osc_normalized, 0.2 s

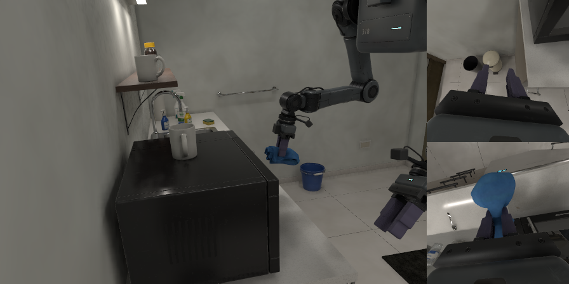R 326 -221 1089, 20 -2 -98, 2 100 -2, 20. L 315 376 1120, 70 15 -70, -11 -94 -31, 40. Base. Camera 740 860 1509, -13 -95 -30, -98 15 -8

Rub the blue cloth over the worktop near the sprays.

[0.078, 0.261, -0.101, 0.003, -0.122, -0.050, 0.75, 0.000, 0.000, 0.000, 0.000, 0.000, 0.000, 0.15, 0.000, 0.000, 0.000]
